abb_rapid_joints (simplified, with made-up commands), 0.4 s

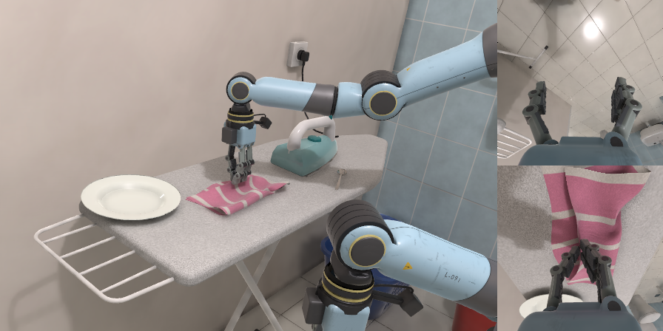R joints 51 14 39 12 -93 -55, 595 -373 913, -6 6 -100, -70 71 8, 2. L joints 25 0 84 0 -108 0, 501 241 907, 0 0 -100, 0 100 0, 104. Torso joints 563. Camera 705 738 1426, -11 -91 -39, -99 7 12
T_ROB_R: MoveAbsJ [50.5,13.8,38.7,11.6,-93.4,-55.0], v10, fine, tool0;
T_ROB_R: g_MoveTo 2.4;
T_ROB_L: MoveAbsJ [24.6,0.0,84.4,-0.1,-108.5,0.0], v10, fine, tool0;
T_ROB_L: g_MoveTo 104.0;
Set_torso [563.3];

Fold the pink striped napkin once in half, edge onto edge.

T_ROB_R: MoveAbsJ [48.6,13.5,40.9,10.2,-91.3,-61.2], v30, fine, tool0;
T_ROB_R: g_MoveTo 12.7;
